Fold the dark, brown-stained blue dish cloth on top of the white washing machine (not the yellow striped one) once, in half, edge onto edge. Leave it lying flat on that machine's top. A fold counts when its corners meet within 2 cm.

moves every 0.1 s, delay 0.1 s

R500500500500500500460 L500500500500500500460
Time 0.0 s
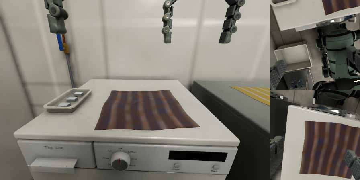C520 R537501328500600500400500506116e587462263 L457497305500600500600500494116e398466252

R501502500500501500460 L502502501500505500460
R502504500500504500460e505503502 L504504504500512500460
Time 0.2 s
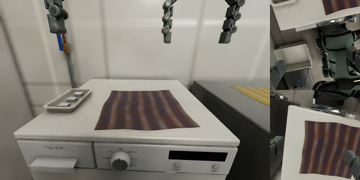C520 R537501328500600500400500506116e587462263 L457498306500600500600500491116e398467253

R504507500500506500500e508505503 L506507507500518500500
R504509499500507500460e509505502 L508510508500522500460
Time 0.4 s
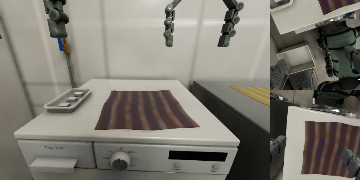C520 R538502328500600500401500511097e589463263 L459499307500600500597500478101e398467255

R505510499500508500460e510506503 L509512508500526500460
R506512500500509500460e513509505 L510514510500528500460
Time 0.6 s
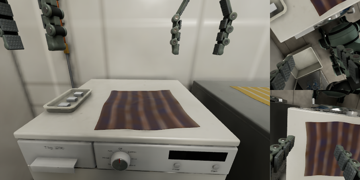C520 R539504328500600500401500515076e590464263 L460501308500600500593500464080e398468257

R506515500500509500460e513508504 L512517512500530500460
R506517499499510500471e512508502 L513519512500531500466
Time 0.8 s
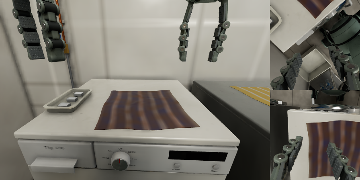C520 R541508328500600500403500524039e594466264 L463506311500600500579500439043e398470263

R507518499500510500500e513510503 L512520511500532499500
R507519499500510500500e514510503 L512521512500533499500
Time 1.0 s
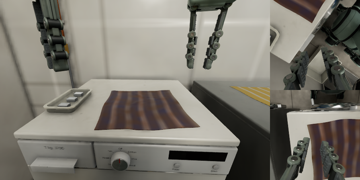C520 R542512327500600500405500532025e597468265 L466510314500600500561500421024e398472268

R506520500500510500500e513509503 L512523512500532500500
R506522499500510500500e514512504 L512525511500532500500
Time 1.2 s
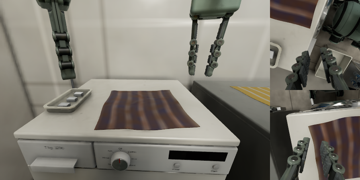C520 R543515327500600500407500537025e599470265 L468514316500600500545500411024e399473271

R506524499500510500500e513512504 L511526510500532500500
R506525500500510500500e510509501 L510526510500533499500
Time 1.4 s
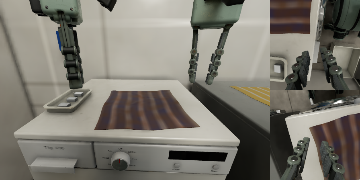C520 R544520327500600500410500545025e602472266 L471519318500600500522500402024e399475275

R505525500500510501500e510509502 L509527509500532499500
R505526499499510500500e512513505 L508528508501531500500
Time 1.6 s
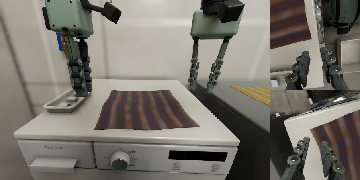C520 R546528327500600500415500553024e606475267 L474527321500600499491499400024e400480282

R504526499499509500500e511512506 L507527507501530500500
R503525500500509500500 L505527505500528499500
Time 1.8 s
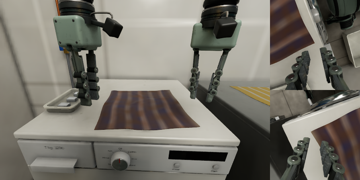C520 R547534327500600500419500559025e608478268 L475533323499600500467500405024e399483286

R502523500500508500500 L504524504500525499500
R501521500500506500500 L502521503500522500500
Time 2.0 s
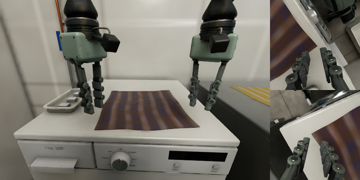C520 R547539327500600500423500564024e609480269 L476539323500600500449500414024e399486288

R501517500500505500500 L502518502500518500500
R501514500500505500500 L501515500500515500500
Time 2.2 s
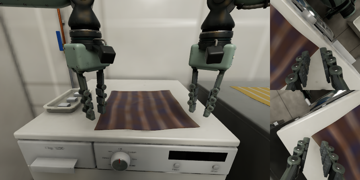C520 R547542327500600500425500567025e610480269 L476542324500600500440500420024e399487289

R500510500 L500509500500510500500
R500504499500501500500 L500504500
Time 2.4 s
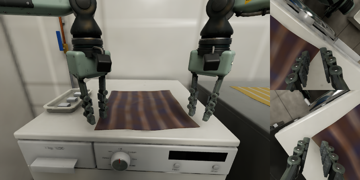C520 R548546327500600500428500569024e610481270 L477546324500600500431500428024e399489291

L500501500
hold
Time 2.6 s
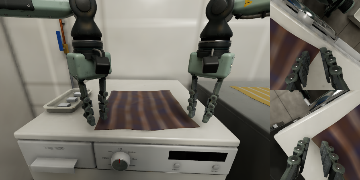C520 R548546327500600500428500570025e610481270 L477546324500600500430500428024e399490291

hold
R499506501 L499506501
R499516501 L498515501
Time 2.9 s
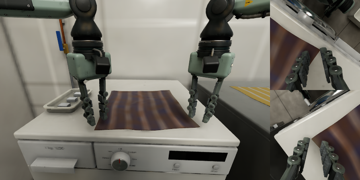C520 R548546327500600500428500570025e610482270 L477546324500600500431500428024e398490291

R499520501 L498519501500501500500
R500517501 L499516501
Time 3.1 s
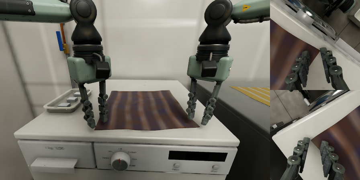C520 R547549327500600500428501569025e611482271 L476549324500600500431500428024e398491291

R500514500 L500512500
R501514499500501500500 L500512500
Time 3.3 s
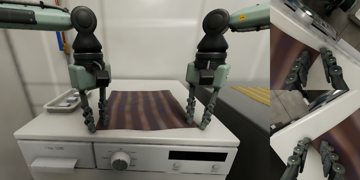C520 R547552327500600500428500569024e611483272 L476552325500600500430500429024e398492292

R502512499 L499511500
R501511499 L499510500
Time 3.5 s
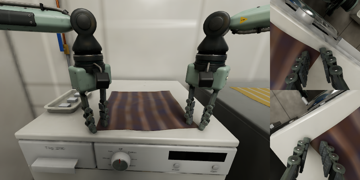C520 R547553328499600502429498570024e612484272 L476553325501600502430502429024e397492292

R501510499 L499508500
R501509499498500499475 L499508500498500501476
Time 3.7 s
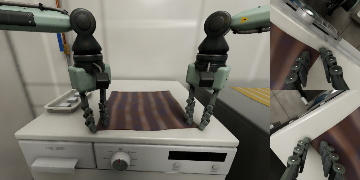C520 R547553328499600502429498570024e612484272 L476552325501600502430502429024e397492292

R501508499 L499507500
R500507499 L500506500
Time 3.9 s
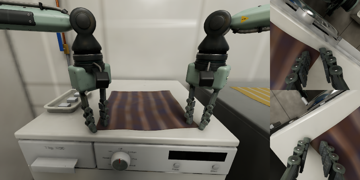C520 R547552328499600502429498570024e612484272 L476552325501600502430502429024e397492292

R499507499 L501505500
R498507499 L502505500
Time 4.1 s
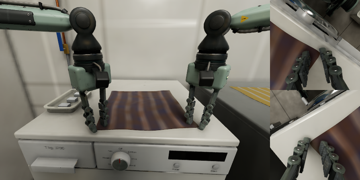C520 R547552328499600501429498570018e611484272 L477552325501600501430502429015e398492292

R499506499 L502505499
R499506499 L502504499
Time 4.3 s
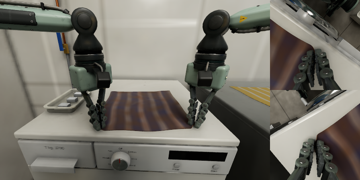C520 R546553327499600501429499570002e611484272 L477552325501600501430501429001e398491292

L502505500
R498506499 L502505500
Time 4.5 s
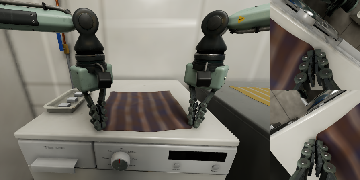C520 R546553327500600501429499570002e611484272 L478553325500600501430501429001e399491292

hold
hold
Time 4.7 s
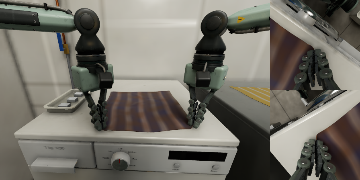C520 R545553327500600501429499570002e610483273 L478553325500600501430501429001e399491293

R499506498 L501504499499499500500
R500502489498502501500 L502500491498497499500
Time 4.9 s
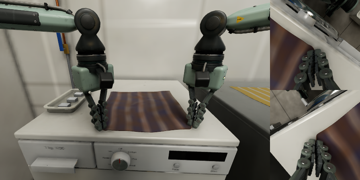C520 R545553327500600501429499570002e610483272 L478553325500600501430501428001e399491293

R501497479497504502500 L502495481498494498500
R502491472496506503500 L502490473498492497500
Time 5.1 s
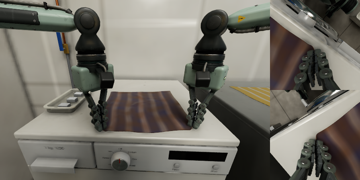C520 R545552325499600500430499571002e611483271 L478552323501600500431500427001e399491292

R502488467496507503500 L502488468498491496500
R502490463497507503500e519508480 L502490464498491496500
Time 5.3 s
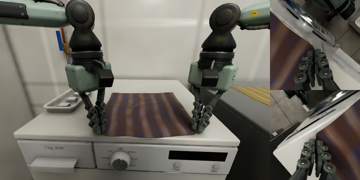C520 R546550317496600497434499575002e616484265 L479550315504600498437501422001e395489287

R503491463497508503500e520512480 L503491463497492496500
R503489471496510504500 L502489471496490496500
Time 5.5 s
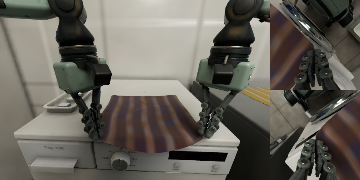C520 R546548311494600497437499578002e618486263 L479548309507600498442502419001e394488285

R502484483495512505500 L500485483496487495500
R501479500494513506500 L499480501495485494500
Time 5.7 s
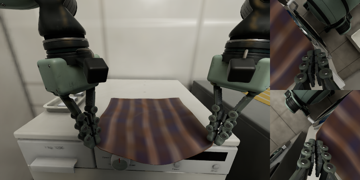C520 R547545303490599494445499584002e623488257 L479544301511599496450502413001e390488280

R501475516494514505500 L499476517495485493500e494505498
R500473526493515505500 L498474526495486494500
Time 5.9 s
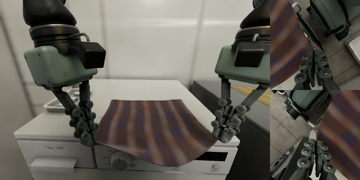C520 R547541304485599492452500588002e623489257 L479541302515599495458502409001e389488279

R500472530494514505500 L497473529494487494500
R500473532495513504500e485489513 L498474531495488495500
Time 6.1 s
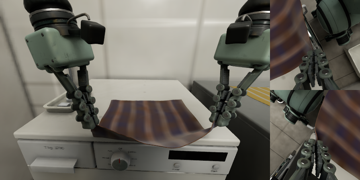C520 R547535309480597488462503592002e621487259 L479535307521598493468500405001e389489279

R499476534495512503500e482488515 L498477534495488496500
R499484536494512503500e482492519 L498483536495488496500
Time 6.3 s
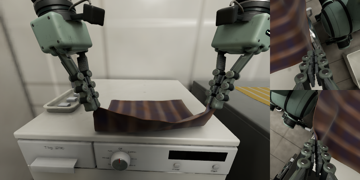C520 R547527318475596486473507596002e616484264 L478527316526596490480496402001e391488281

R499491539494512504500e483497522 L498491539495488495500
R500497538494512504500e484500523 L498497538495488495500
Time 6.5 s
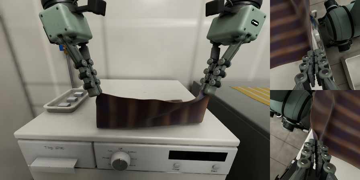C520 R547524326471594483482512598002e612483269 L478524324531594489489492401000e393488284

R500500535494512503500 L497500535494488496500
R500501531495511503500 L498501530495489496500
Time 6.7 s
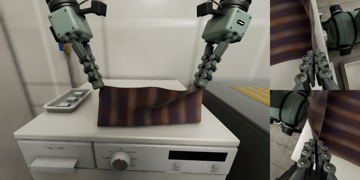C520 R547523332467593482488515598002e610483272 L478524331534593488495489401000e394489285

R499502526496509502500 L498501525496491497500
R499501515498505501500 L499501515
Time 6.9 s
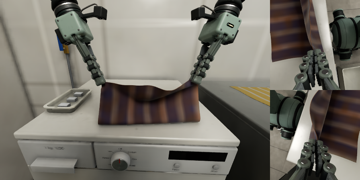C520 R547524340464591480496520598002e607484277 L477524338538591486503484401000e395489288

L500501505500499499500
hold
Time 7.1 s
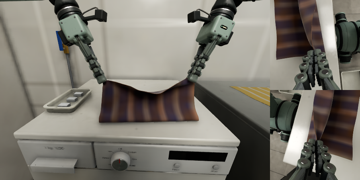C520 R547524343462590480500522598002e605485280 L477524341540591486507481402000e397490289

hold
hold
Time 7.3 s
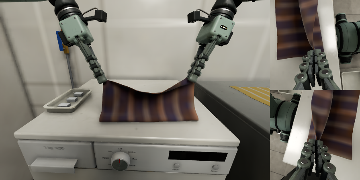C520 R547524343462590480500521598002e605485280 L477524342540590486507482402000e397490289

hold
hold
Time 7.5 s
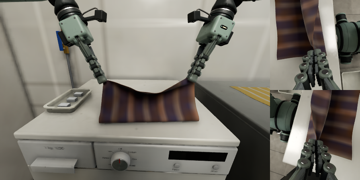C520 R547524343462590480500521598002e605485280 L477524342540590486507482402000e396490289

hold
hold
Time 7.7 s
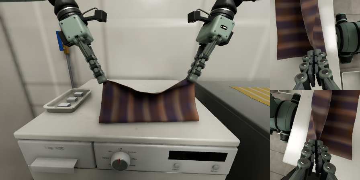C520 R547524343462590480500521598002e605485280 L477524342540590486507482402000e396490289

hold
hold
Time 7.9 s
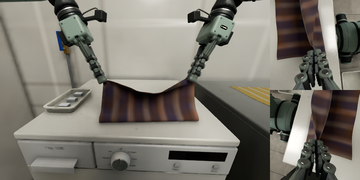C520 R547524343462590480500521598002e605485280 L477524342540590486507482402000e396490289

hold
R505502506497504501500 L501499505498497499500
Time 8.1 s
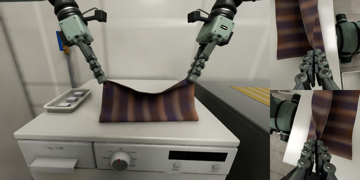C520 R547524343462590480500521598002e605485280 L477524342540590486507482402000e396490289

R509503511495508501500 L503499511496493498500
R509506514493510502500 L503500515495491497500
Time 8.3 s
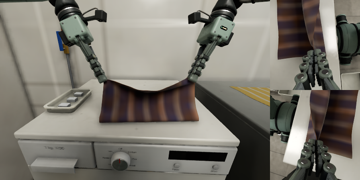C520 R548524345460589479504524597002e605485280 L477524343542590486510480403000e397490290

R507507514493512502500 L502500515494491497500
R505508514492513502500 L501502515493490496500
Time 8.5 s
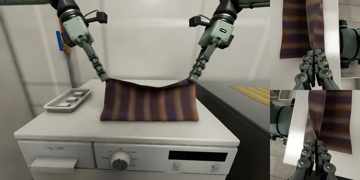C520 R551526349456587478514531594002e604488283 L478524347546588485518474405000e399491292

R503510515491512502500e492506511 L500505515492488496500
R501511515490512502500 L498510515491488496500
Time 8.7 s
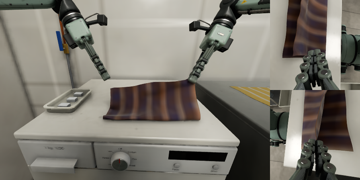C520 R551528352452585476522538590002e603489286 L478525351550585483525467409000e399492293

R500510511492510502500 L499510511493490496500
R500505505496505501500
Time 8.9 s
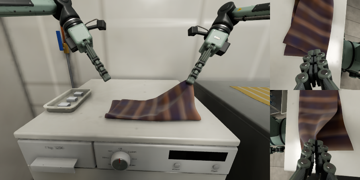C520 R552530354450583474527543586002e602490287 L478526353553583482530462412000e400493294

hold
L500500500500500500500
